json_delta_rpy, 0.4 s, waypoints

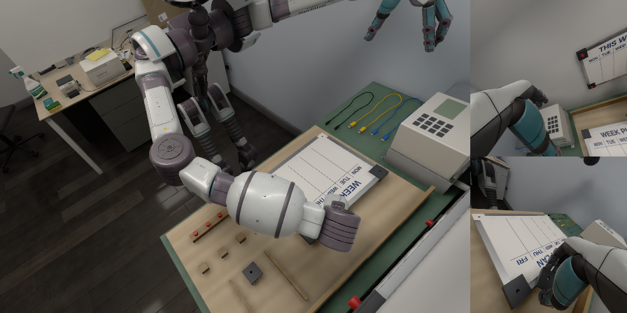R 836 -85 100, 1 -1 -100, -47 88 -1, 45, tips 21 24 153, 30 89 155, 6 90 155. L 720 244 521, 0 0 -100, -97 -26 0, 119, tips 22 14 152, 30 -130 154, 6 -130 154. Base. Camera 1022 -424 891, -59 27 -76, 59 79 -18

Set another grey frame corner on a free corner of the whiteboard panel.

{"right": {"position": {"x": -123.7, "y": -25.7, "z": 1.8}, "rotation": {"roll": -2.3, "pitch": -1.1, "yaw": 25.6}, "grip": 0.26, "thumb": {"thumb_x": 1.0, "thumb_y": 14.3, "thumb_z": -2.9}, "index": {"index_x": -0.3, "index_y": -9.9, "index_z": -1.8}, "middle": {"middle_x": 0.5, "middle_y": -5.1, "middle_z": -1.2}}, "left": {"position": {"x": 0.1, "y": -0.5, "z": -0.3}, "rotation": {"roll": 0.1, "pitch": 0.0, "yaw": 0.0}}, "base": {"forward": -0.1, "left": 0.1, "turn_left": 0.0}}
